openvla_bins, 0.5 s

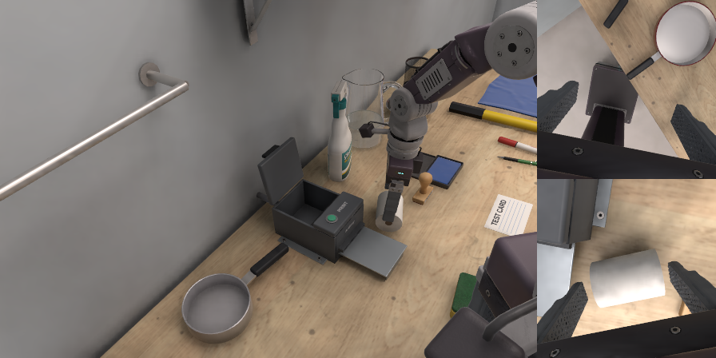R 282 49 949, 2 75 66, 25 -65 72, 96. L 167 171 267, 12 76 64, -11 -63 77, 110. Camera 740, -11 -76 -64

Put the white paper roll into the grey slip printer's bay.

128 132 132 128 130 129 222 128 128 128 128 128 128 255
